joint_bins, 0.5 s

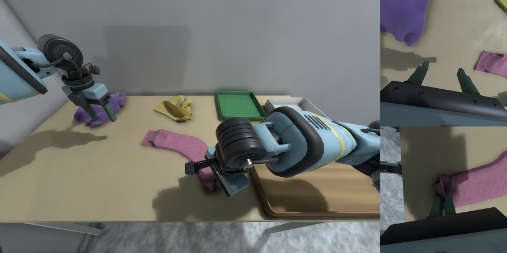R joints 115 29 -83 128 -99 96 -19, 382 -76 15, 5 2 -100, 90 44 5, 7. L joints 134 52 -91 90 -84 96 -151, 569 329 103, 0 0 -100, -17 -99 0, 70. Torso joints 285. Base. Head 2 46. Camera 231 2 407, 70 2 -71, 3 -100 0

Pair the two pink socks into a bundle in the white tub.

129 127 129 126 129 128 127 17 128 128 128 128 128 128 128 162 128 128 128 128 128 128
